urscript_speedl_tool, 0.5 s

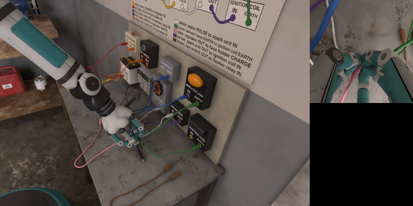R -39 503 467, 57 82 -1, -26 17 -95, 8, tips 0 -11 144, 9 -4 143, 5 8 143, -5 14 146, -12 -8 145. Base. Camera 553, 3 59 80, 100 -5 0

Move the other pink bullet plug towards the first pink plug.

speedl(in_tool([-0.043, 0.011, -0.044, 0.29, 0.01, -0.48]), a=5)
rq_move(255)
set_thumb([0.000, 0.000, 0.000])
set_index([0.000, 0.000, 0.000])
set_middle([0.000, 0.000, 0.000])
set_ring([0.000, 0.000, 0.000])
set_little([0.000, 0.000, 0.000])
set_base([0.000, 0.000, 0.000])
